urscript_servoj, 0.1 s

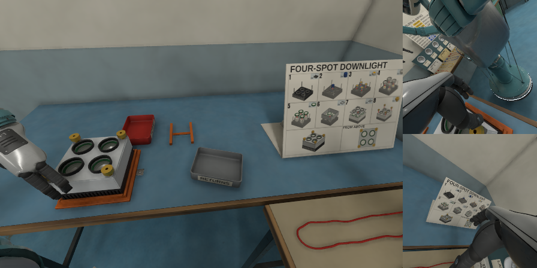R joints 134 41 -78 101 86 -98 59, 538 -181 332, 0 0 -100, 100 -1 0, 96, tips 15 -12 123, 21 106 124, 4 106 125. L joints 106 126 -82 127 132 -94 -83, 222 416 119, 0 0 -100, -3 100 0, 48, tips 15 -16 124, 22 -79 125, 4 -79 125. Torso joints 177. Base. Camera 202 38 436, 67 35 -66, 46 -89 0
servoj([2.3398, 0.7149, -1.3677, 1.7603, 1.4956, -1.7095, 1.0367]) # right
rq_move(0) # right
set_thumb([0.015, -0.012, 0.123]) # right
set_index([0.021, 0.106, 0.124]) # right
set_middle([0.004, 0.106, 0.125]) # right
servoj([1.8423, 2.1906, -1.4278, 2.2221, 2.3051, -1.6372, -1.4403]) # left
rq_move(128) # left
set_thumb([0.015, -0.016, 0.124]) # left
set_index([0.022, -0.079, 0.125]) # left
set_middle([0.004, -0.079, 0.125]) # left
set_torso([0.177])
set_base([0.000, 0.000, 0.0000])

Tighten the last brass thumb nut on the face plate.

servoj([2.3395, 0.7139, -1.3682, 1.7588, 1.4950, -1.7092, 1.0362]) # right
servoj([1.8344, 2.1782, -1.4303, 2.1458, 2.2981, -1.6747, -1.4921]) # left
rq_move(123) # left
set_thumb([0.015, -0.015, 0.124]) # left
set_index([0.021, -0.079, 0.125]) # left
set_base([0.000, 0.000, 0.0002])
